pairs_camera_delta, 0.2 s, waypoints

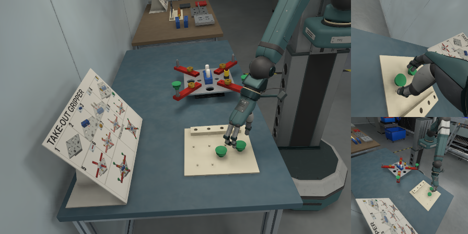R 217 70 840, 11 80 59, -76 45 -47, 64, tips 15 8 125, 24 86 125, 6 86 125. Base. Camera 642, -11 -80 -59

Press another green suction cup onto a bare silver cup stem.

position x=+0 y=+0 z=+0 grip=+1 thumb thumb_x=+0 thumb_y=+0 thumb_z=+0 index index_x=+0 index_y=+0 index_z=+0 middle middle_x=+0 middle_y=+0 middle_z=+0 | base forward=+0 left=+0 turn_left=+0.0
